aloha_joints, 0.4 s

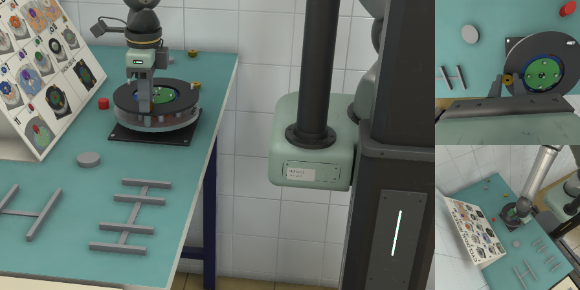R joints -59 35 38 113 -31 42 23, 44 471 90, -1 1 -100, 100 5 -1, 23. Torso joints 532. Camera -1028 182 614, 86 12 -49, 14 -99 1
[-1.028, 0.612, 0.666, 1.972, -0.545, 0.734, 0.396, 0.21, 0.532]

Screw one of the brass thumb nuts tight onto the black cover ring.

[-1.194, 0.556, 0.446, 1.971, -0.356, 0.693, 1.184, 0.00, 0.532]
